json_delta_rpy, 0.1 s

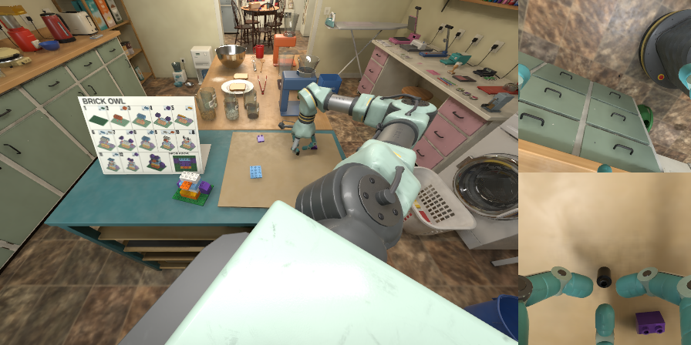R 264 -636 902, 0 0 -100, -3 -100 0, 24, tips 0 -20 132, 17 10 133, -17 10 133. L 358 427 1095, 0 0 -100, 0 -100 0, 142, tips 0 82 147, 71 -41 147, -71 -41 147. Base. Head -54 50. Camera 68 -63 1430, 38 -52 -77, -81 -59 0

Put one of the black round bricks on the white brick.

{"right": {"position": {"x": -0.2, "y": -0.4, "z": -2.8}}}
